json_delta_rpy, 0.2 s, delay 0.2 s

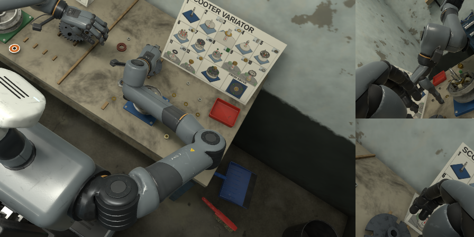R 615 25 96, 28 5 -96, 95 10 29, 71, tips 12 -6 123, 27 81 125, 6 83 125, -14 43 56. L 519 190 186, 16 -51 -84, -25 81 -54, 31, tips 17 -23 123, 26 -70 124, 6 -71 125, -15 -71 121. Base. Camera 23 -277 1106, 41 7 -91, 52 -84 17

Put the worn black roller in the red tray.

{"right": {"position": {"x": -9.6, "y": -8.7, "z": 14.5}, "rotation": {"roll": -1.2, "pitch": 2.5, "yaw": 6.0}}, "left": {"grip": 0.32}}
